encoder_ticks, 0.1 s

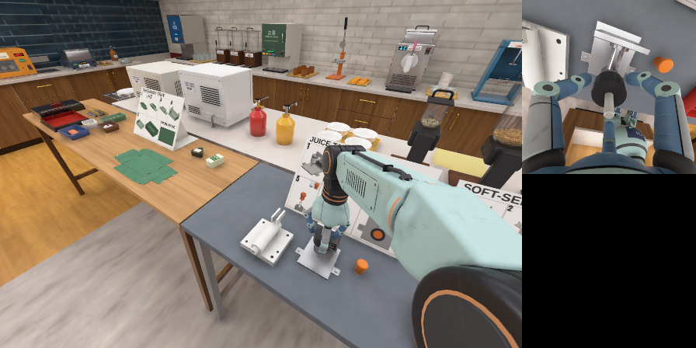R joints -43 36 64 -7 72 139, 438 409 122, 0 0 -100, -7 -100 0, 58, tips 0 -37 146, 32 18 147, -32 19 146. Torso joints 208. Base. Camera 39 270 622, 58 56 -59, 69 -72 0
1558,2460,2781,1966,2868,3626,58,0,-37,146,32,18,147,-32,19,146,208,0,0,2048

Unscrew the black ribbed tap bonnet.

1558,2459,2781,1966,2868,3732,58,0,-37,146,32,18,147,-32,18,146,208,0,0,2048
